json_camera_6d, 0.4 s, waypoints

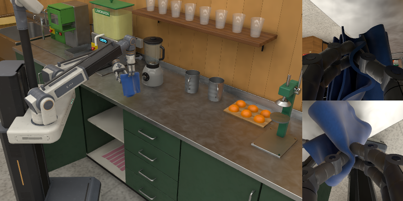R -141 -181 2275, -1 87 49, 31 47 -83, 0, tips 0 -12 145, 12 4 145, -12 6 147. L -195 -137 2390, 38 87 -31, 90 -28 32, 0, tips 0 7 146, 12 -5 147, -12 -6 148. Camera 2073, 1 -87 -49
{"right": {"position": [-0.141, -0.181, 2.275], "rotation": [0.952, -0.145, 0.271, 0.307, 0.472, -0.826], "gripper": 0.000, "thumb": [0.000, -0.012, 0.145], "index": [0.012, 0.004, 0.145], "middle": [-0.012, 0.006, 0.147]}, "left": {"position": [-0.195, -0.137, 2.390], "rotation": [-0.196, 0.402, 0.895, 0.903, -0.282, 0.324], "gripper": 0.000, "thumb": [0.000, 0.007, 0.146], "index": [0.012, -0.005, 0.147], "middle": [-0.012, -0.006, 0.148]}}

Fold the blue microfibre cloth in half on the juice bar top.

{"right": {"position": [-0.141, -0.181, 2.275], "rotation": [0.952, -0.144, 0.269, 0.305, 0.473, -0.827], "gripper": 0.000, "thumb": [0.000, 0.009, 0.133], "index": [0.012, -0.009, 0.138], "middle": [-0.012, -0.013, 0.137]}, "left": {"position": [-0.191, -0.179, 2.389], "rotation": [-0.179, 0.271, 0.946, 0.925, -0.282, 0.256], "gripper": 0.000, "thumb": [0.000, -0.018, 0.132], "index": [0.012, 0.014, 0.137], "middle": [-0.012, 0.014, 0.137]}}
